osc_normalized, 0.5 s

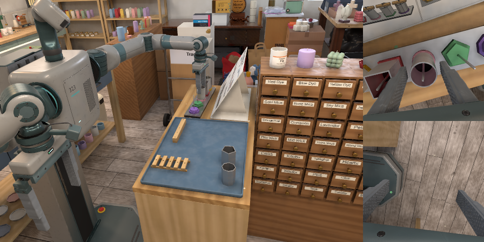R 306 -471 238, 0 0 -100, 0 -100 0, 128. L 517 560 83, 0 0 -100, -25 -97 0, 62. Camera 703 -872 715, -18 85 -50, 98 18 -6

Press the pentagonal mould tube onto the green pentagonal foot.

[0.000, 0.000, 0.000, 0.000, 0.000, 0.000, -1.00, 0.086, -0.264, 0.379, -0.002, -0.001, 0.030, 0.03]
